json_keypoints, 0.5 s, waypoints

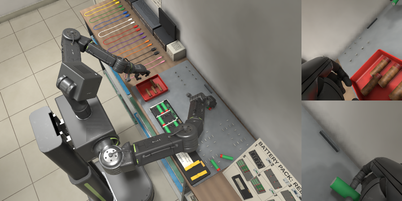R 660 -57 49, 0 0 -100, 99 16 0, 7, tips 14 25 90, 15 51 92, 5 38 52, -8 35 47, -18 35 43. L 430 272 101, 10 -1 -99, -99 10 -10, 13, tips 14 -21 90, 14 -57 92, 5 -36 62, -9 -34 55, -18 -32 50. Base. Camera 103 -617 1370, 19 49 -85, 88 -47 -7
{"right": {"points": [660.7, -56.8, 169.0, 646.9, -58.9, 49.0, 673.4, -54.6, 48.9], "thumb": [14.3, 24.8, 90.5], "index": [15.3, 51.1, 91.9], "middle": [5.4, 37.6, 52.5], "ring": [-8.1, 34.8, 47.4], "little": [-18.3, 35.0, 42.9]}, "left": {"points": [417.7, 273.1, 220.3, 413.8, 273.1, 99.2, 446.2, 270.0, 102.6], "thumb": [14.1, -21.4, 90.1], "index": [14.3, -57.2, 91.5], "middle": [5.3, -36.2, 62.1], "ring": [-8.6, -34.1, 55.3], "little": [-18.2, -32.3, 50.3]}, "base": [0.0, 0.0, 0.000]}

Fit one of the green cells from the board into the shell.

{"right": {"points": [638.2, -52.2, 195.7, 628.0, -51.2, 75.7, 647.8, -48.5, 75.7], "thumb": [14.8, 31.7, 87.4], "index": [16.3, 44.1, 87.9], "middle": [5.4, 37.6, 52.4], "ring": [-9.1, 36.0, 46.3], "little": [-17.8, 34.3, 43.4]}, "left": {"points": [417.5, 273.1, 220.4, 413.9, 273.1, 99.4, 446.0, 270.0, 102.8], "thumb": [14.2, -21.6, 90.2], "index": [14.4, -57.0, 91.5], "middle": [5.3, -36.2, 61.8], "little": [-17.9, -32.3, 50.5]}, "base": [0.0, -0.1, 0.000]}
